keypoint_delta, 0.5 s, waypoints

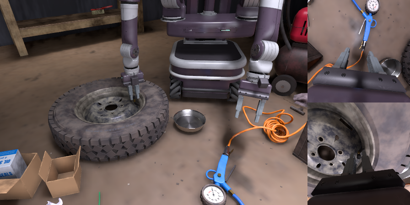R -112 490 857, 0 100 0, 92 0 38, 21. L 313 430 585, -16 95 -27, -90 -2 44, 54. Camera 614, -2 53 85, 100 4 0

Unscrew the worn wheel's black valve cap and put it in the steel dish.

R501500500506501543492501458 L500500500500500500500500500
